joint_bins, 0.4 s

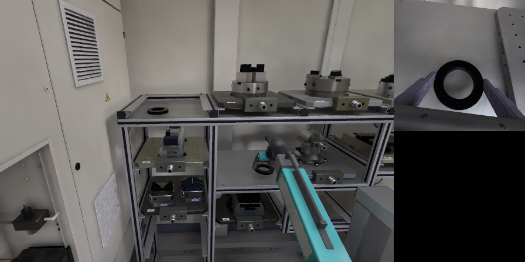R joints 93 108 60 -1 -71 1, 7 -711 53, -5 -60 -80, -100 7 0, 110. Torso joints 655. Camera 439 382 675, -3 -94 -33, -100 3 -1

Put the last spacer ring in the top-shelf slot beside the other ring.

118 140 116 127 115 130 199 128
